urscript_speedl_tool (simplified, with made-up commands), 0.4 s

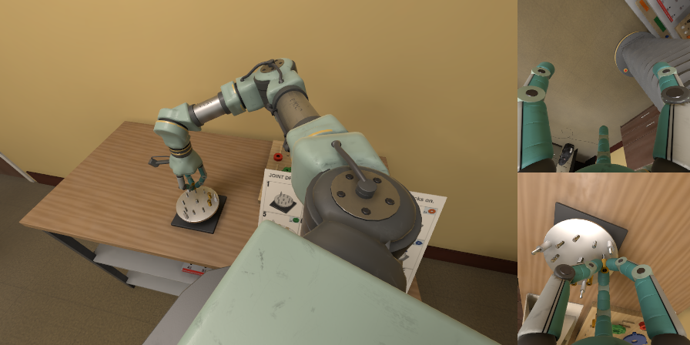R -216 574 461, 0 100 0, 37 0 93, 6, tips 0 -10 146, 11 6 147, -9 5 146. L -426 244 -158, 0 100 0, 53 0 85, 142, tips 0 82 147, 71 -41 147, -71 -41 147. Base. Head -58 48. Camera 672, 0 74 67, 100 0 0

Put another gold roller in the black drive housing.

right: speedl(in_tool([-0.001, -0.001, 0.009, 0.00, 0.00, 0.00]), a=5)
right: rq_move(255)
right: set_thumb([0.000, 0.000, 0.000])
right: set_index([0.000, 0.000, 0.000])
right: set_middle([0.000, 0.000, 0.000])
left: speedl(in_tool([0.000, 0.000, 0.000, 0.00, 0.00, 0.00]), a=5)
left: rq_move(0)
left: set_thumb([0.000, 0.000, 0.000])
left: set_index([0.000, 0.000, 0.000])
left: set_middle([0.000, 0.000, 0.000])
set_base([0.000, 0.000, 0.000])
set_head([0.00, 0.00])
